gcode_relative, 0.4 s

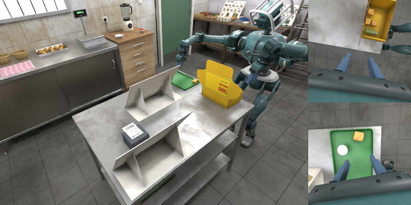R 502 -451 933, 4 -22 -97, -98 -18 1, 61. L 585 211 1097, 2 -24 -97, -100 4 -3, 50. Base. Camera 1543 588 1634, -46 -65 -60, -79 61 -6

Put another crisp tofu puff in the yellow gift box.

T1 G91 G1 X7.6 Y-63.3 Z-33.1 A-0.7 B-0.3 C-13.7 S61.3
